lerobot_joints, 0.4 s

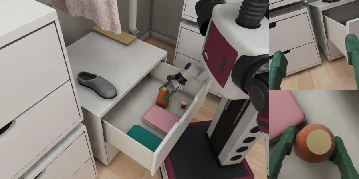R joints -47 10 81 -72 14 -106, 151 -306 96, 63 1 -78, 2 -100 0, 59. L joints -11 43 61 141 -82 62, 299 326 232, 53 -84 -7, -84 -54 2, 100. Torso joints 494. Camera 461 520 1020, -12 -68 -72, -99 15 1
{"right_j1.pos": -46.9, "right_j2.pos": 10.1, "right_j3.pos": 81.1, "right_j4.pos": -71.8, "right_j5.pos": 14.4, "right_j6.pos": -105.9, "right_grip.pos": 59, "left_j1.pos": -10.6, "left_j2.pos": 43.4, "left_j3.pos": 61.1, "left_j4.pos": 141.4, "left_j5.pos": -82.3, "left_j6.pos": 61.8, "left_grip.pos": 100, "t1.pos": 493.9}

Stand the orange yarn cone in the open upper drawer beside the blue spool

{"right_j1.pos": -46.8, "right_j2.pos": 10.0, "right_j3.pos": 80.8, "right_j4.pos": -71.5, "right_j5.pos": 14.3, "right_j6.pos": -106.5, "right_grip.pos": 84, "left_j1.pos": -10.6, "left_j2.pos": 43.4, "left_j3.pos": 61.1, "left_j4.pos": 141.4, "left_j5.pos": -82.3, "left_j6.pos": 61.8, "left_grip.pos": 100, "t1.pos": 493.7}
